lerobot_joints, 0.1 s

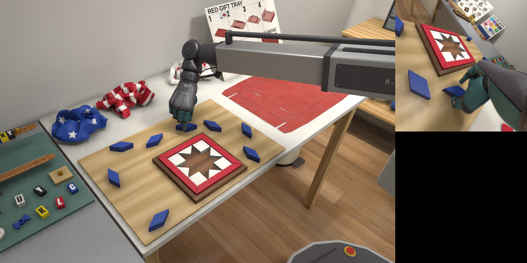R joints -26 78 292 36 -91 -112, 638 402 839, -1 2 -100, -69 72 2, 20, tips 15 20 122, 15 74 123, 6 36 87, -9 31 78, -18 32 70. Torso joints 701. Base. Camera -87 800 1492, 66 -40 -64, -49 -87 4
{"j1.pos": -25.7, "j2.pos": 77.7, "j3.pos": 291.5, "j4.pos": 36.3, "j5.pos": -91.1, "j6.pos": -111.7, "grip.pos": 22, "thumb_x.pos": 15.2, "thumb_y.pos": 20.0, "thumb_z.pos": 121.9, "index_x.pos": 15.4, "index_y.pos": 74.4, "index_z.pos": 122.9, "middle_x.pos": 6.4, "middle_y.pos": 36.4, "middle_z.pos": 87.1, "ring_x.pos": -8.5, "ring_y.pos": 31.4, "ring_z.pos": 78.2, "little_x.pos": -17.9, "little_y.pos": 32.3, "little_z.pos": 70.0, "t1.pos": 701.2, "forward.pos": 0.0, "left.pos": 0.0, "turn_left.pos": 0.0}

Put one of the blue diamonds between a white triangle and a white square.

{"j1.pos": -25.7, "j2.pos": 77.3, "j3.pos": 292.3, "j4.pos": 36.2, "j5.pos": -90.8, "j6.pos": -111.9, "grip.pos": 22, "thumb_x.pos": 15.0, "thumb_y.pos": 20.2, "thumb_z.pos": 121.9, "index_x.pos": 15.5, "index_y.pos": 74.8, "index_z.pos": 122.9, "middle_x.pos": 6.3, "middle_y.pos": 37.1, "middle_z.pos": 86.7, "ring_x.pos": -8.6, "ring_y.pos": 31.2, "ring_z.pos": 77.1, "little_x.pos": -17.7, "little_y.pos": 32.6, "little_z.pos": 70.6, "t1.pos": 701.2, "forward.pos": -0.1, "left.pos": 0.0, "turn_left.pos": 0.0}
